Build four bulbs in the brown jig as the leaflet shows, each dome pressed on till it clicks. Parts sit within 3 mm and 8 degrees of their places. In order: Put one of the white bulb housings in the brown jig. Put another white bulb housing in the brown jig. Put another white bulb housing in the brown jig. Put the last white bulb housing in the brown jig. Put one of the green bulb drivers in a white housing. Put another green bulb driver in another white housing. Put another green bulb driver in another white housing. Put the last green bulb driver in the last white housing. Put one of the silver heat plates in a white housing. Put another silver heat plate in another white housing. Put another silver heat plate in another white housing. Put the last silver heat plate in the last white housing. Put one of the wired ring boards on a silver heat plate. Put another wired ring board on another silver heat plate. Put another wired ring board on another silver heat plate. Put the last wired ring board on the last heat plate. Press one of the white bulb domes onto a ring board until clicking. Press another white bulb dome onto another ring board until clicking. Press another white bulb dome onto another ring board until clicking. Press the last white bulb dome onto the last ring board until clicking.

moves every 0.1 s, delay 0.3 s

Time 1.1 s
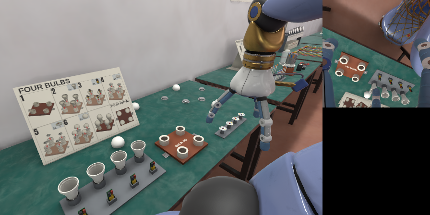C528 R553563341499600498422498437142t500418647i571541647m429541647e571487264

hold
R495502502t500506500i495497500m505497500
R487505505t500512500i490494500m510494500
R477509510t500511500i490494500m510494500
R467513513t500509499i491495499m509495499
R460515515t500506500i491495500m509495500
R457516516t500505500i490495500m510495500
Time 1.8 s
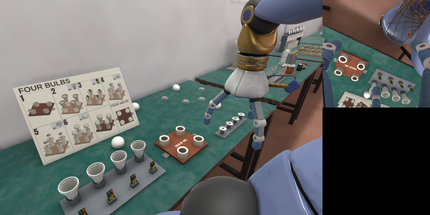C528 R547565343500600498422498437126t500429647i562535647m438535647e569485269

R456517517t500506500i490494500m510494500
R455518518t500507500i490494500m510494500
R455517518t500508500i490494500m510494500
R455516517t500508500i490495500m510495500
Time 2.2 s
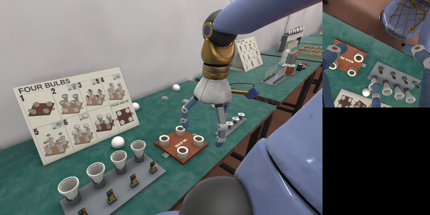C528 R529573350500600497422499437105t500436647i551529647m449529647e560479284

R456516518t500508500i496498500m504498500
R456517518t500508500i496498500m504498500
R456517518t500509500
R456517518t500499500i497498500m503498500
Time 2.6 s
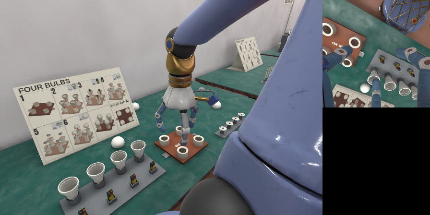C528 R509581358500600497422498437082t500446647i540523647m460523647e550478301

R457517517t500506499i489493498m511493498
R460517516t500503500i500499500m500499500
R469517512t500507499i495497499m505497499
R482516508t500501500i505503500m495503500
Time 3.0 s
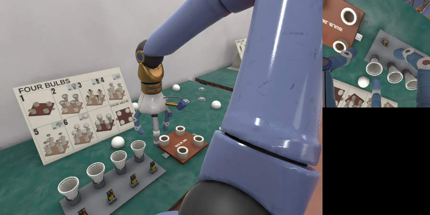C528 R490588366500600497422498437072t500451647i536521647m464521647e542485320

R492511504i504502500
hold
hold
R500500500
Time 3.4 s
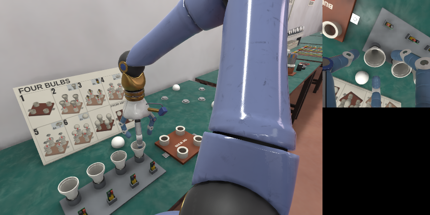C528 R481595370500600498422498437069t500456646i536521646m464521646e537491330

hold
R499503501
R498507502
R498512503
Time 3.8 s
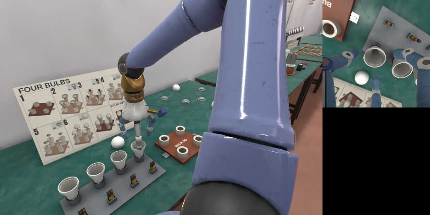C528 R481595370500600498422498437072t500456646i538521646m462522646e537491330

R498515503
R498515502
R499512501
R500507500
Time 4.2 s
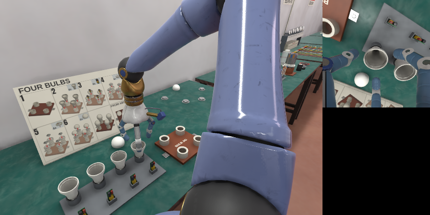C528 R480600371499600498422498437072t500456646i538521646m462522646e536493333

R500503500
hold
hold
Ri499500500
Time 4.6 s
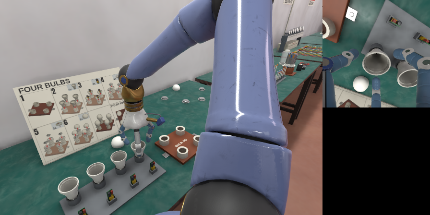C528 R480604371499600498422498437072t500456646i538521646m462522646e536495335

Rt500506500i495497500m505497500
Rt500511500i490495500m510495500
Rt500512500i490494500m510495500
Rt500511500i490495500m510495500
Rt500503499i496498499m503498499
Rt500504498i493496497m506496498
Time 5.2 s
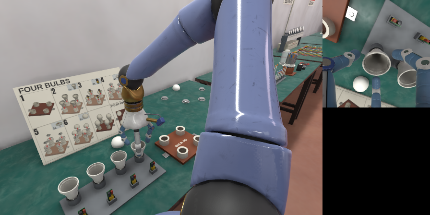C528 R479604371499600498422498437058t500463646i532518646m468519646e536495335

Rt500507497i489494496m510494496
Ri490494497m510494497
R500494500
R500484500
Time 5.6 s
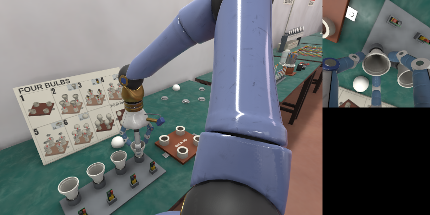C528 R479604371499600498422498437049t500468646i528516646m472516646e536495335

R501473500i491495497e502487486
R501464500e502484482
R508468507e506490486
R519480517e511499494
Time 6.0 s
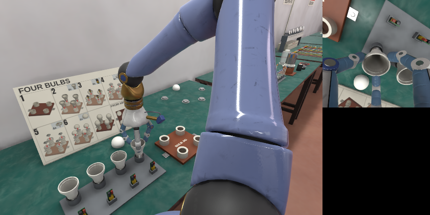C528 R480599371499600498422498437048t500468646i528515646m472516646e537492332

R528492526e515506502
R534501532e516512508
R537506535e516515510
R537507535e516516511
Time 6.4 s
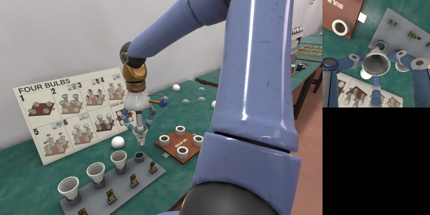C528 R485587376499600498422498437048t500468646i528515646m472516646e541491328

R537506534e514517511
R538507535e513518511
R536507534e511520512
R534506533e509520512
